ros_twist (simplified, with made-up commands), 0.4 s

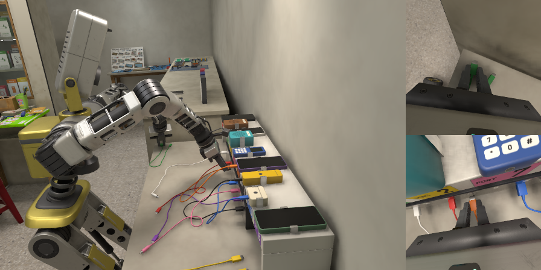R 544 32 65, 48 4 -87, -4 -100 -7, 15. L 278 438 17, -6 49 -87, 99 12 0, 15. Base. Camera 393 -988 610, 7 93 -37, 99 -10 -6

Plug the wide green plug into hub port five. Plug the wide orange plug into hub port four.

right_twist: {linear: {x: 0.002, y: 0.001, z: 0.001}, angular: {x: 0.01, y: 0.01, z: 0.00}}
right_gripper: {position: 0.000}
left_twist: {linear: {x: 0.000, y: 0.000, z: 0.000}, angular: {x: 0.00, y: 0.00, z: 0.00}}
left_gripper: {position: 0.000}
cmd_vel: {linear: {x: 0.000, y: 0.000}, angular: {z: 0.000}}
